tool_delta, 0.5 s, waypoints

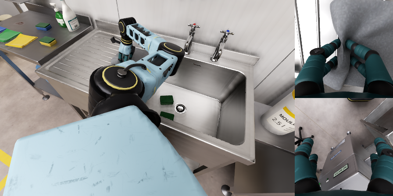R 426 269 -177, 0 100 0, -34 0 94, 112, tips 19 -66 131, 19 66 131, -19 66 131, -19 -66 131. L -135 509 655, -20 98 8, 35 -1 94, 4, tips 19 9 132, 19 -11 135, -19 -16 129, -19 18 129. Camera 1437, 0 80 59, 100 0 0

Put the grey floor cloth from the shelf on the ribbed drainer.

R500500500500500500500t500500500i500500500m500500500r500500500 L496496497502500489496t500489496i500521490m500499500r500501500
